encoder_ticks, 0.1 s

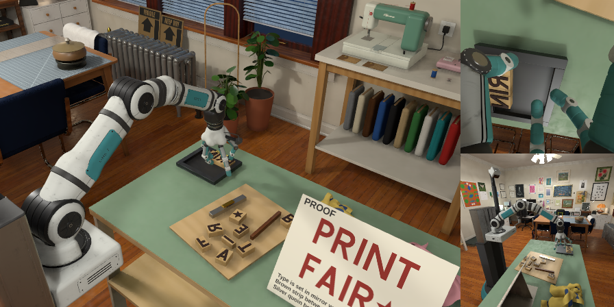R joints -5 51 69 1 54 -129, 754 69 95, 10 2 -99, -69 72 -5, 54, tips 0 -51 147, 111 -36 129, 16 22 147, -16 22 146, -111 -36 129. Torso joints 653. Base. Camera -298 -827 1044, 65 52 -56, 63 -78 1
1988,2627,2830,2060,2667,581,54,0,-51,147,111,-36,129,16,22,147,-16,22,146,-111,-36,129,653,0,0,2048

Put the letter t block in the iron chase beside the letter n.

2037,2570,2929,2062,2651,794,53,0,-51,147,111,-36,130,15,22,147,-16,22,147,-111,-36,130,653,0,0,2048
